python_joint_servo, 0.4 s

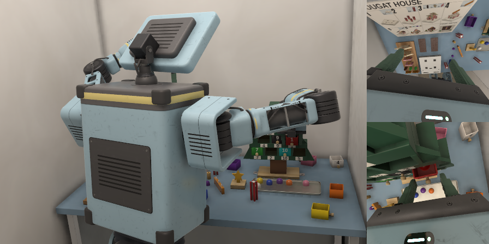R joints 104 47 -109 91 -101 50 -148, 590 -264 179, 47 15 -87, 31 -95 0, 56. L joints 120 44 -88 81 -76 110 -139, 480 296 415, 0 0 -100, 0 -100 0, 110. Torso joints 519. Base. Camera -937 -793 765, 78 55 -28, 55 -83 -8
right.servo_j([1.819, 0.817, -1.908, 1.581, -1.757, 0.865, -2.586])
right.gripper.move(0.056)
left.servo_j([2.090, 0.764, -1.536, 1.421, -1.321, 1.915, -2.434])
left.gripper.move(0.110)
torso.move(0.519)
base.move(0.000, 0.000, 0.000)

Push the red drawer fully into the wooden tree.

right.servo_j([1.816, 0.857, -1.913, 1.643, -1.823, 0.832, -2.533])
